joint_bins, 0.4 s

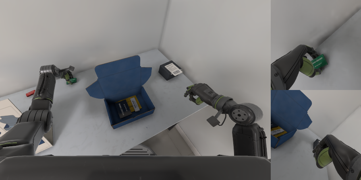R joints -18 26 24 137 59 -65 -20, 375 -263 962, 38 19 -91, 81 42 42, 0, tips 21 44 81, 17 48 124, 6 43 74, -10 40 66, -22 39 60. L joints 37 31 -5 53 24 -56 5, 606 488 814, 0 0 -100, -94 -33 0, 41, tips 15 -16 124, 24 -71 125, 6 -72 125, -10 -40 65, -21 -39 59. Torso joints 460. Base. Head 0 55. Camera 93 0 1418, 57 0 -82, 0 -100 0

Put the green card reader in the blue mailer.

128 128 128 128 128 128 128 0 128 128 128 128 128 128 128 128 128 128 128 128 128 128 128 127 129 128 132 128 125 129 65 129 119 125 128 134 127 127 134 127 128 128 126 129 128 127 128 128 128 128 128 128
